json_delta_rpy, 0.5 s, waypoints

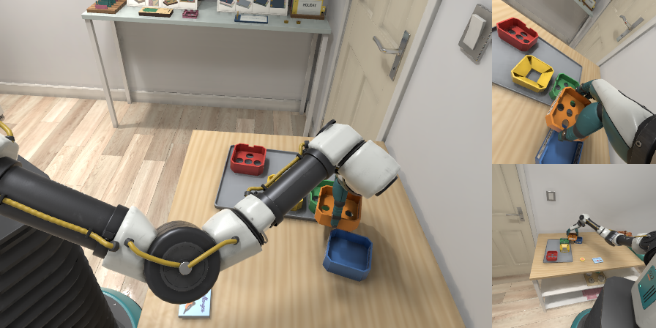R 522 -563 95, 0 0 -100, 95 31 0, 88, tips 16 -4 125, 21 99 126, 4 98 125, -13 97 122, -28 103 103. Base. Camera -10 -652 632, 64 40 -66, 56 -83 4

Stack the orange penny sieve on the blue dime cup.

{"arm": {"position": {"x": -39.4, "y": -58.1, "z": -13.5}, "rotation": {"roll": -0.1, "pitch": 0.4, "yaw": -2.9}, "grip": 0.76, "thumb": {"thumb_x": -0.3, "thumb_y": 33.2, "thumb_z": 0.6}, "index": {"index_x": -0.5, "index_y": -16.6, "index_z": 2.6}, "middle": {"middle_x": -0.3, "middle_y": -11.1, "middle_z": -0.2}, "ring": {"ring_x": -0.2, "ring_y": -6.0, "ring_z": 0.5}, "little": {"little_x": -0.1, "little_y": 1.0, "little_z": -0.5}}}
